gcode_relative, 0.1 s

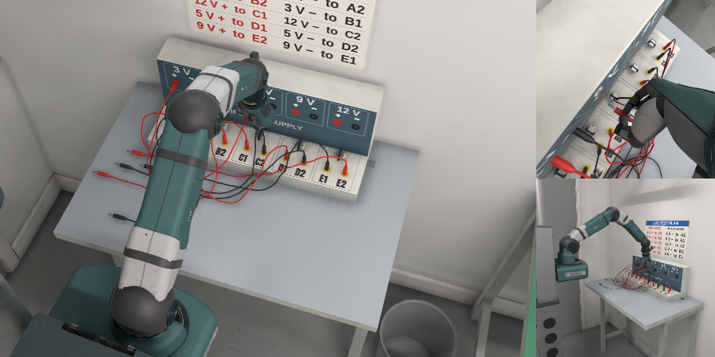R 687 63 147, 13 61 -78, 4 -79 -61, 0, tips 18 36 106, 19 55 108, 7 45 62. Base. Camera -316 -374 1517, 52 20 -83, 36 -93 0

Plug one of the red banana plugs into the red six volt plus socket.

G91 G1 X6.2 Y0.1 Z-1.2 A0.1 B-1.8 C0.5 S0.1
